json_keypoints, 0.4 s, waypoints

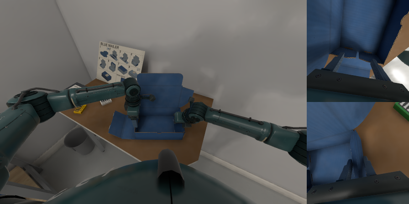R 488 -95 42, 38 19 -90, 16 -98 -14, 32. L 461 134 82, 1 1 -100, -100 -8 -1, 80. Base. Camera 107 8 575, 70 7 -71, 10 -99 0
{"right": {"points": [442.8, -118.0, 150.8, 484.3, -69.3, 46.0, 492.7, -120.4, 38.6]}, "left": {"points": [459.8, 132.6, 202.4, 411.3, 129.7, 81.7, 511.3, 137.8, 83.0]}, "base": [0.0, 0.0, 0.000]}

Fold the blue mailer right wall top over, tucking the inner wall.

{"right": {"points": [425.6, -112.2, 134.1, 489.3, -94.2, 33.5, 491.5, -114.1, 33.3]}, "left": {"points": [462.1, 134.3, 192.5, 411.4, 131.5, 72.6, 511.9, 139.8, 72.4]}, "base": [0.0, -0.1, 0.000]}
